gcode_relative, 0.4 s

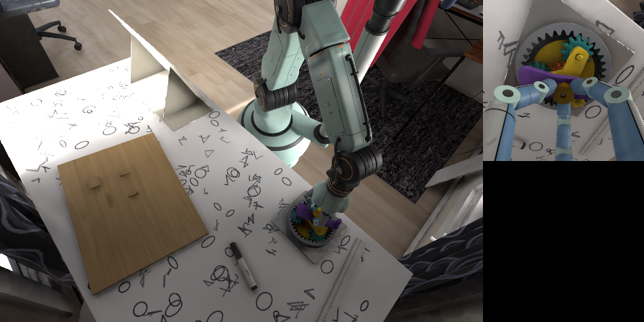R 263 313 79, 0 0 -100, 25 97 0, 20, tips 0 -18 146, 15 9 146, -15 9 146. Base. Camera 686 252 753, -54 -26 -80, -54 84 9

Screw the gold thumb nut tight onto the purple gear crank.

G91 G1 X0.4 Y-0.4 Z0.3 A0.0 B0.0 C-34.1 S4.5
